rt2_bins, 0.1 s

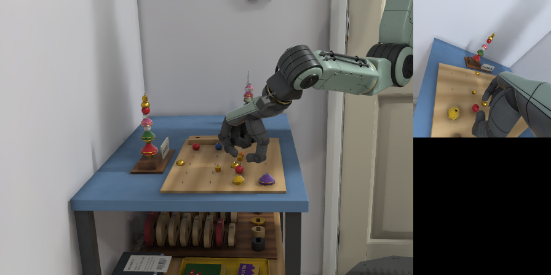R 480 339 802, 7 -4 -100, 86 -50 8, 15, tips 22 33 129, 23 80 131, 8 52 89, -13 49 79. Base. Camera 276 1308 1155, 27 -92 -29, -96 -27 -4

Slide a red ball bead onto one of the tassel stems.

0 128 128 127 128 128 128 222 128 128 128 128 128 128 128 128 128 128 128 128 128 128 128
